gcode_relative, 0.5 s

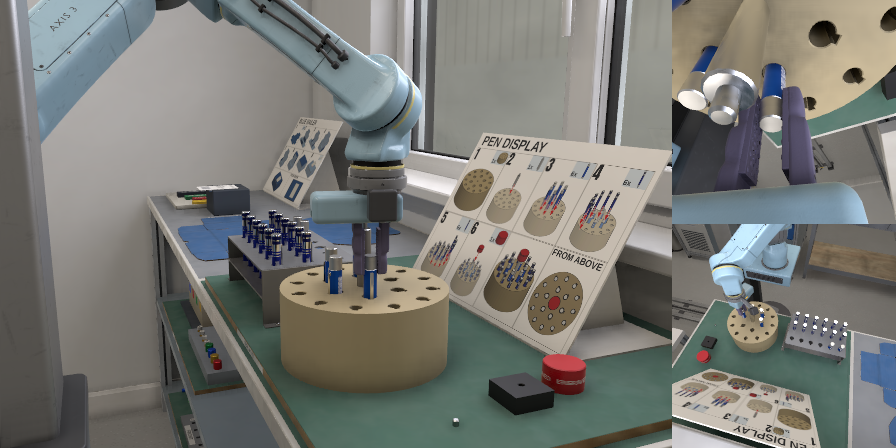R 50 -474 149, 0 0 -100, -25 -97 0, 15. Camera -627 -163 350, 92 -35 -20, -36 -93 0

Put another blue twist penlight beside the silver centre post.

G91 G1 X0.1 Y-0.1 Z-5.3 A0.0 B0.0 C0.0 S10.2
